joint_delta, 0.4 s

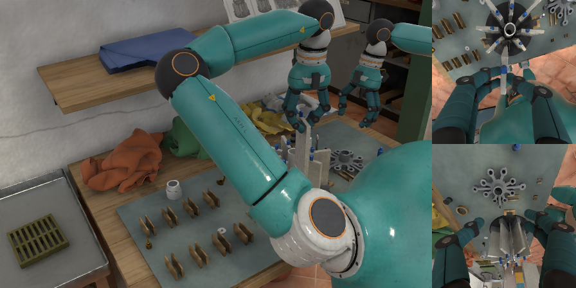R joints 98 93 -48 117 118 -90 -127, 428 -252 188, 0 26 -97, -100 0 0, 69, tips 0 -44 146, 12 42 147, -12 43 146. L joints 151 52 -75 109 -50 97 -18, 333 22 300, 1 4 -100, -38 -92 -4, 4, tips 0 11 144, 12 -11 146, -12 -10 146. Torso joints 380. Base. Camera -257 574 753, 74 -41 -53, -51 -86 -6

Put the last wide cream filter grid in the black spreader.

R502502502500502498500501t500500500i500501500 L445481457575422410533496t500478488i500518491m500519491 T498
